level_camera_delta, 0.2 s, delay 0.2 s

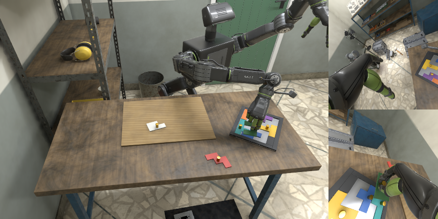R 420 747 762, -4 100 2, -51 -1 -86, 4, tips 15 38 124, 24 53 124, 6 59 125, -10 43 56, -22 42 51. L 674 423 978, -1 100 0, -54 0 84, 96, tips 15 12 123, 21 -106 124, 4 -106 125, -13 -107 122, -28 -104 102. Base. Camera 1687, 0 64 76, 100 1 0

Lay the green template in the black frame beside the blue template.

R568521509499525501496t500513496i499495498m500492496r500500500l500500500 L501500501500500500500 B500500500
